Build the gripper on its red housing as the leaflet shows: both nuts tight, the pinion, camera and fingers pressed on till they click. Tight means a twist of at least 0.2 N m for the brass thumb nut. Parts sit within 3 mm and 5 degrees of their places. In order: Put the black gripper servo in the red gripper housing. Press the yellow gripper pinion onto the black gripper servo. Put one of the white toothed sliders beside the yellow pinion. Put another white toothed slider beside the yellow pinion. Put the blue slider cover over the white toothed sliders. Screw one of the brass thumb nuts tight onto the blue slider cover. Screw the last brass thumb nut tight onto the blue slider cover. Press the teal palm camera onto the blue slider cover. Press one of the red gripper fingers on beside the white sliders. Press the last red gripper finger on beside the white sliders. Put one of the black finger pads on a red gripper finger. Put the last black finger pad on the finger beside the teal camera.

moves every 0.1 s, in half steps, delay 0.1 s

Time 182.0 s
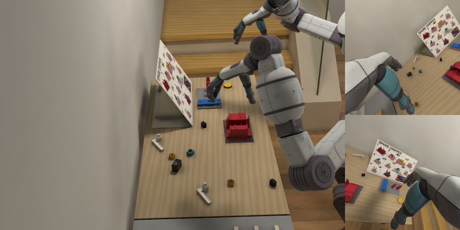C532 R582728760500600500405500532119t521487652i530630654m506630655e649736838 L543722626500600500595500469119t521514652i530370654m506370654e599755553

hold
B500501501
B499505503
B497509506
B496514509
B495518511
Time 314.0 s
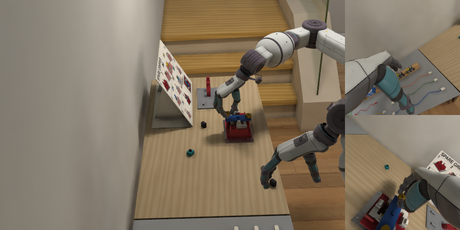C532 R546781696499600500401499490016t521538653i534574655m509575654e658732777 L571722510500600500600500497119t521514652i530370654m506370654e646755457

R501510502
R500510500
R500510500
R500510500
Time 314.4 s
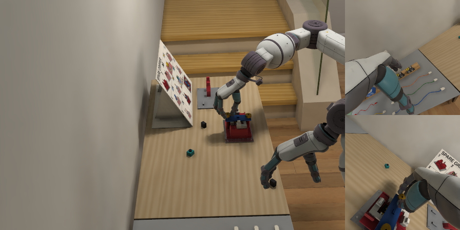C532 R546784696499600499401499490016t521538653i534574655m509575654e658733777 L571722511500600500600500497119t521514652i530370654m506370654e646755457

R500506500
hold
hold
R500504500499536498500e479522491
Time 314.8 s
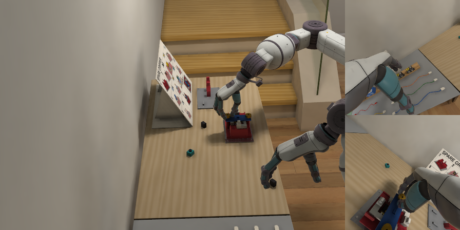C532 R546785696499600499401499490016t521538653i534574655m509574654e658733777 L571722511500600500600500497119t521514652i530370654m506370654e646755457

R500504500499574498500
R500506500500592500500
R500504500502600499500t501511497m500495498
R497504502503578498500t501505499i499497499m500498499
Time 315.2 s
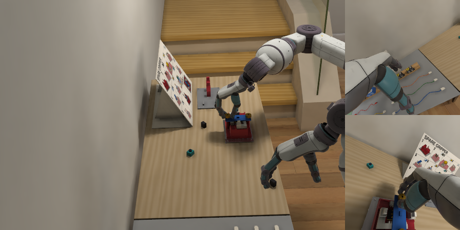C532 R546785696498600498409500543016t521538653i534574655m509575654e650736774 L571721510500600500600500497119t521514652i530370654m506370654e646755457

R490504503505536497500t499500500i499500500m500500501
R488502507t501500500i500501500m500501500
R485504510i501502500m500502500
R478506505502494499500t501503499i501503500
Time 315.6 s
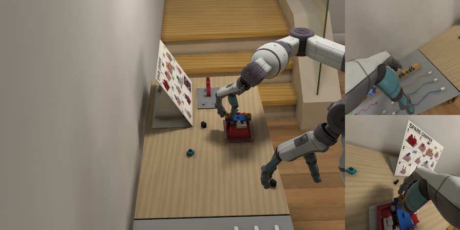C532 R545784697500600500423500564022t520531654i534574655m509575655e640737768 L571721510500600500600500497119t521514652i530370654m506370654e646755457

R467506498502482499500t501505499i500503500m500503500e496496497
R459506496500476500500t502505498i500506500m500506500e496494497
R459504500501474502500t503506498i500510500m500509500
R464502509501474502500t501504498i500512500m500511500
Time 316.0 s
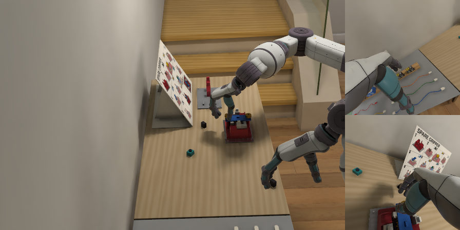C532 R538785695501600500415501553034t523524654i534579654m509580654e639736767 L571722510500600500600500497119t521514652i530370654m506370654e646755457

R471500514498474501500t499498498i499512500m500511500
R482498517498472501500t498492499i499511500m500511500
R494498517499472503500t497487499i500509500m500510500
R502500520499472503500t494487500i500506500
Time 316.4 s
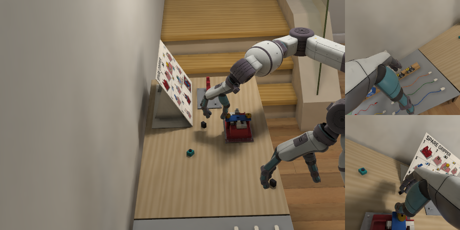C532 R533785698500600500407500535048t527525652i534594654m509594654e641737768 L571722511500600500600500497119t521514652i530370654m506370654e646755457

R510502522500472500500t492486500
R518502520500472500500t488484500
R523504512500472500500t486481501
R527506499500470500500t488477501e533496518
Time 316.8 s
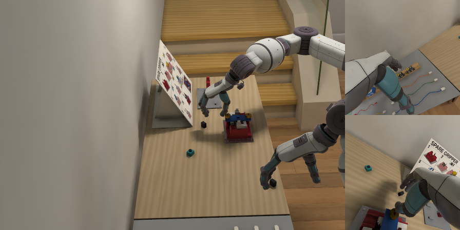C532 R534785701500600501401500517051t523527651i534598654m509599654e647737772 L570722510500600500600500497119t521514652i530370654m506370654e646755457

R525504484498472501500t496480501
R518498474498472501500t502499501
R512502468500472500500t506509501
R505502468500480500500t506512501
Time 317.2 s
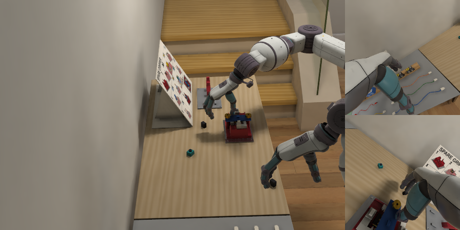C532 R539785697500600501400500496070t516507653i534598654m509599654e652737775 L571722511500600500600500497119t521514652i530370654m506370654e646755457

R497500470
R488500475t505510500
R481500478t505512500
R475500489t504514500
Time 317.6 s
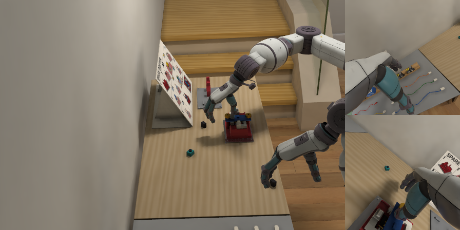C532 R538786692500600500401500489068t521510653i534598654m509599654e649738773 L571721511500600500600500497119t521514652i530370654m506370654e646755457

R474500503t501513499
R479500516t499510499
R482498526t497506499
R490500531t494501500e514494508
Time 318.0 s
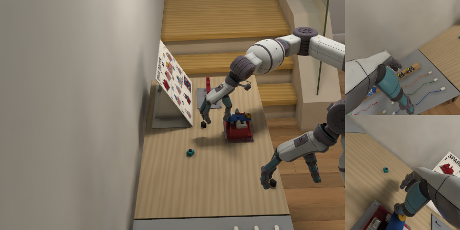C532 R533785692500600500401500490053t528525653i534598654m509599654e646738771 L571722510500600500600500497119t521514652i530370654m506370654e646755457

R499502535t492497500
R509502532t491492501
R519504526t491488501
R524504514t494485501
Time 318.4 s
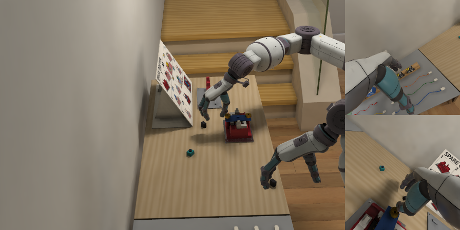C532 R533785698500600500401500490047t521531652i534598654m509599654e649737773 L571722510500600500600500497119t521514652i530370654m506370654e646755457

R525502500t498484501
R522498486t501488501
R516498475t503492501
R507500471t504497501
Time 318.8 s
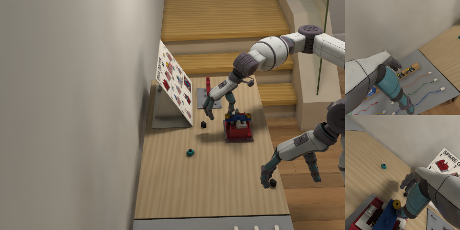C532 R538785697500600500401500490065t515513653i534598654m509599654e653738775 L571722511500600500600500497119t521514652i530370654m506370654e646755457

R497500470t505501500
R488500475t506505500
R482500480t505507500
R479500491t504510500
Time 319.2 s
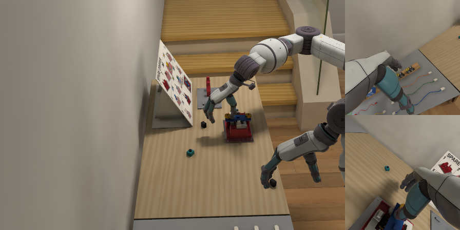C532 R538786691500600500401500489069t521508653i534598654m509599654e649738773 L571722511500600500600500497119t521514652i530370654m506370654e646755457

R477502504t501510500e486494492
R479502516t499509500
R482500526t497509499
R490502531t494506499
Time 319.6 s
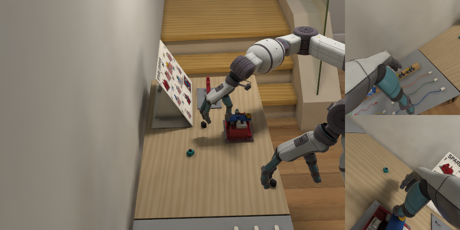C532 R534785692500600500401500490062t529516654i534598654m509599654e646737771 L571722510500600500600500497119t521514652i530370654m506370654e646755457

R495502537t490506499
R505502538
R517504531t485494500
R526506518t487487501
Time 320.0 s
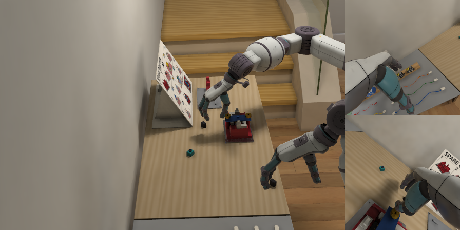C532 R533785697500600500400500491045t525532651i534598654m509599654e648738773 L571722510500600500600500497119t521514652i530370654m506370654e646755457

R526504502t491484501
R522502486t497486501
R517500477t500491501
R508502473t503494501
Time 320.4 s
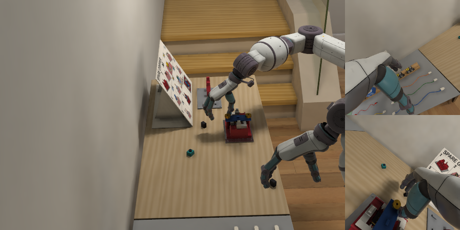C532 R538786697500600500401500490062t513516652i534598654m509599654e653738775 L571722511500600500600500497119t521514652i530370654m506370654e646755457

R500502470t506498501e481494490
R490500474t508502501
R483498477t511506501
R477500488t510510501
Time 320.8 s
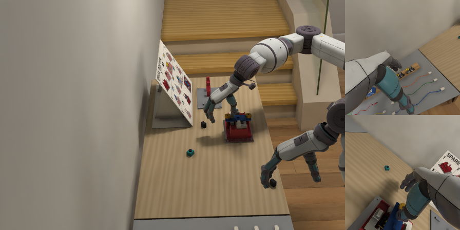C532 R538786692500600500401500489071t517506653i534598654m509599654e650737774 L571721511500600500600500497119t521514652i530370654m506370654e646755457

R474502503t506512500
R477500517t502512500
R482500526t499511499
R490500531t495508499
